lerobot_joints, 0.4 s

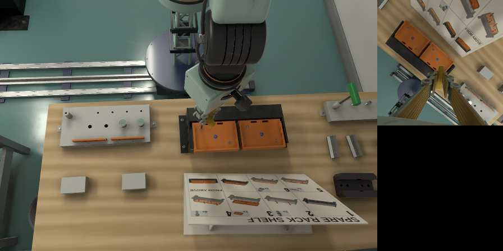R joints 0 40 115 0 25 147, 722 -1 201, 0 0 -100, 54 -84 0, 17. Torso joints 310. Base. Camera 977 -108 871, -32 8 -94, 7 100 6
{"j1.pos": 0.1, "j2.pos": 40.0, "j3.pos": 115.0, "j4.pos": 0.3, "j5.pos": 24.9, "j6.pos": 146.9, "grip.pos": 10, "t1.pos": 310.0, "forward.pos": 0.0, "left.pos": 0.0, "turn_left.pos": 0.0}

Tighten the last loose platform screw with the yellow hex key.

{"j1.pos": 0.1, "j2.pos": 40.0, "j3.pos": 114.9, "j4.pos": 0.3, "j5.pos": 25.1, "j6.pos": 108.4, "grip.pos": 0, "t1.pos": 310.0, "forward.pos": 0.0, "left.pos": -0.1, "turn_left.pos": 0.0}
